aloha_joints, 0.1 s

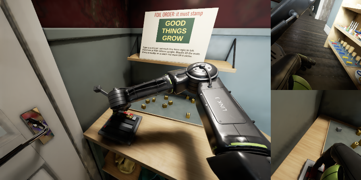R joints 110 34 -113 111 59 -80 137, 541 -135 899, 28 25 -93, 67 -74 0, 9, tips 14 30 124, 15 63 125, 7 45 63, -10 43 56, -22 42 51. L joints 20 0 128 34 62 67 36, -62 380 401, -65 51 -56, 66 75 -7, 96, tips 15 12 123, 21 -106 124, 4 -106 125, -13 -107 122, -28 -104 102. Torso joints 305. Base. Head -26 31. Camera 102 -39 1298, 77 -38 -51, -44 -90 0
[0.347, 0.001, 2.229, 0.595, 1.080, 1.174, 0.622, 1.00, 0.015, 0.012, 0.123, 0.021, -0.106, 0.124, 0.004, -0.106, 0.125, -0.013, -0.107, 0.122, -0.028, -0.104, 0.102, 1.925, 0.587, -1.966, 1.932, 1.038, -1.405, 2.393, 0.09, 0.014, 0.030, 0.124, 0.015, 0.063, 0.125, 0.007, 0.045, 0.063, -0.010, 0.043, 0.056, -0.022, 0.042, 0.051, 0.305, 0.000, 0.000, 0.000, -0.452, 0.535]

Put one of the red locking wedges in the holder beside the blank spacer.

[0.347, 0.001, 2.229, 0.595, 1.080, 1.174, 0.622, 1.00, 0.015, 0.012, 0.123, 0.021, -0.106, 0.124, 0.004, -0.106, 0.125, -0.013, -0.107, 0.122, -0.028, -0.104, 0.102, 1.918, 0.589, -1.969, 1.934, 1.029, -1.403, 2.398, 0.00, 0.017, 0.047, 0.119, 0.018, 0.045, 0.120, 0.007, 0.044, 0.063, -0.011, 0.042, 0.056, -0.022, 0.042, 0.051, 0.306, 0.000, 0.000, 0.000, -0.452, 0.535]
